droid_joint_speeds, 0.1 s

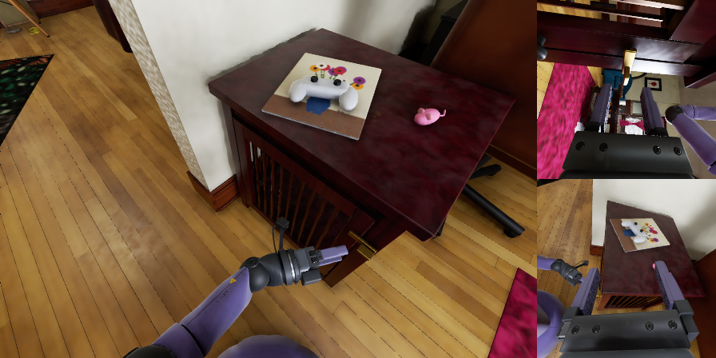R joints 31 60 72 127 -63 100 -22, 303 -282 844, 77 55 -33, 64 -66 40, 68. L joints 29 2 -42 65 -58 43 -34, 356 -146 439, 22 -98 1, -1 0 100, 36. Torso joints 4. Camera 216 -2 906, 58 0 -81, 0 -100 0

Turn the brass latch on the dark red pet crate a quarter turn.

[0.00, 0.00, 0.00, 0.00, 0.00, 0.00, 0.00, 0.00, 0.46, -0.38, -0.21, -0.69, -0.05, 0.17, 0.10, 0.47, 0.000]
